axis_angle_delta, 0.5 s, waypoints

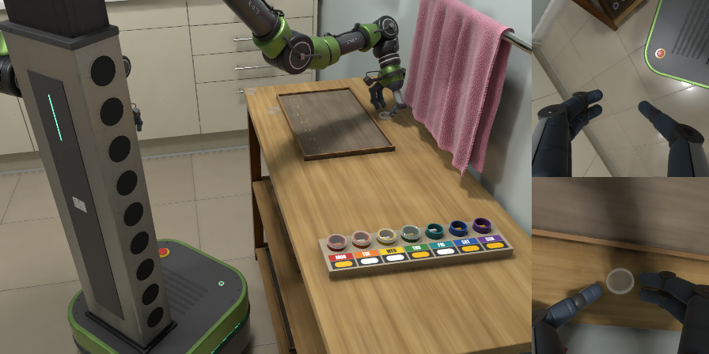R 604 -451 774, 1 3 -100, 51 86 3, 44, tips 0 -31 129, 12 30 130, -12 30 130. L 189 236 687, 34 5 -94, -93 -14 -34, 49, tips 0 34 146, 12 -33 147, -12 -33 147. Base. Camera -734 -982 1482, 67 49 -55, 58 -81 -3

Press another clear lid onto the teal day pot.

right position: 0.0 -0.1 -1.7; rotation: -0.19 -0.89 0.42 0.1; thumb: 0.0 0.0 0.0; index: 0.0 -0.1 0.0; middle: 0.0 -0.1 0.0
left position: 0.0 0.0 0.0; rotation: -0.65 -0.76 0.02 0.1; gripper: 4.9; thumb: 0.0 0.0 0.0; index: 0.0 0.0 0.0; middle: 0.0 0.0 0.0
base: 0.0 0.0 0.0
